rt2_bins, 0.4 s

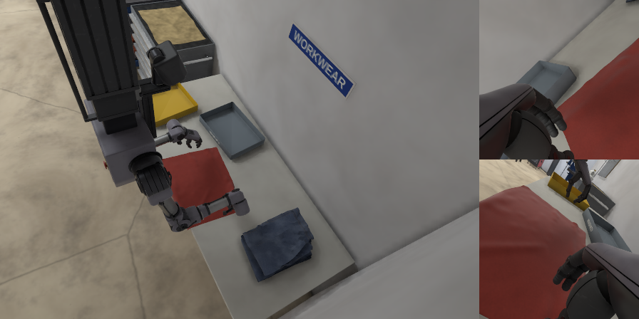R 432 -212 875, 1 3 -100, 18 98 3, 47, tips 15 16 124, 23 78 125, 5 78 125, -14 78 121, -35 78 109. L 419 225 904, 6 -1 -100, -98 21 -6, 27, tips 15 -26 124, 22 -68 125, 5 -68 125, -13 -68 122, -33 -69 109. Base. Camera -86 -785 2415, 39 43 -81, 86 -48 16

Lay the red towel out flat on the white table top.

0 128 136 99 123 129 136 131 128 128 128 128 128 128 128 128 128 128 128 128 128 128 128 128 128 128 128 128 128 183 128 128 128 128 128 128 128 128 128 128 128 128 128 128 128 128 128 128
